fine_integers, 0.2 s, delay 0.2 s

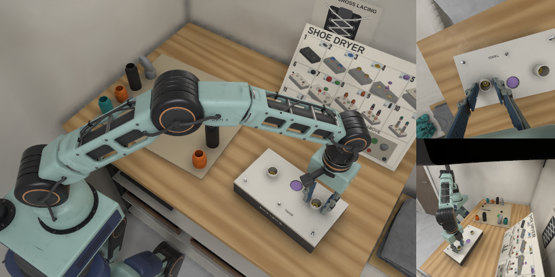R 380 -527 883, -5 1 -100, 22 97 -1, 42. Base. Camera -115 -528 1746, 49 33 -81, 52 -86 -4
38009,-52721,88256,-3487,-30668,-1,4174,0,0,0

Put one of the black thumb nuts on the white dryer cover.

38200,-52156,90699,-3517,-30669,-40,4177,-8,-13,0
